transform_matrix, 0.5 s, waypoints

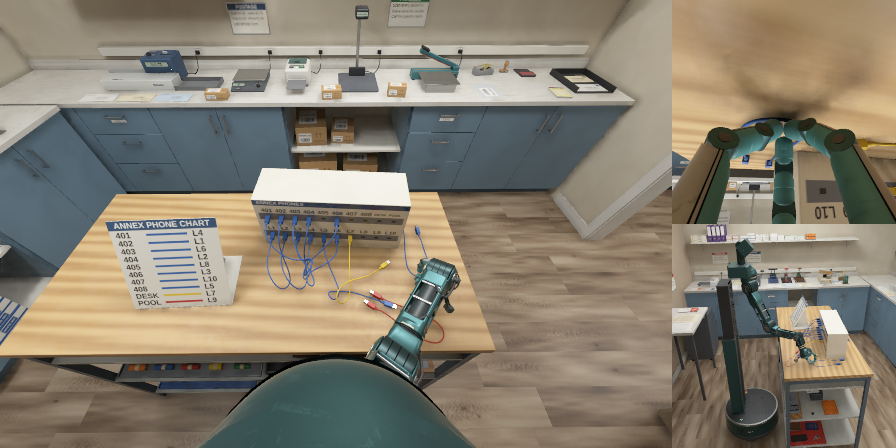R 546 -289 21, 55 15 -82, 16 95 28, 4, tips 0 -10 152, 8 4 152, -11 6 152. Base. Head 0 50. Camera 107 0 807, 64 0 -77, 0 -100 0
matrix: -0.819 0.159 0.551 0.546 0.285 0.946 0.151 -0.289 -0.497 0.281 -0.821 0.021; gripper: 0.004; thumb: 0.000 -0.010 0.152; index: 0.008 0.004 0.152; middle: -0.011 0.006 0.152
base: 0.000 0.000 0.000
head: 0.000 0.872

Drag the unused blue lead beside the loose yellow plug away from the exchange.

matrix: -0.828 0.127 0.546 0.524 0.257 0.952 0.169 -0.300 -0.498 0.280 -0.821 0.020; index: 0.007 0.004 0.152
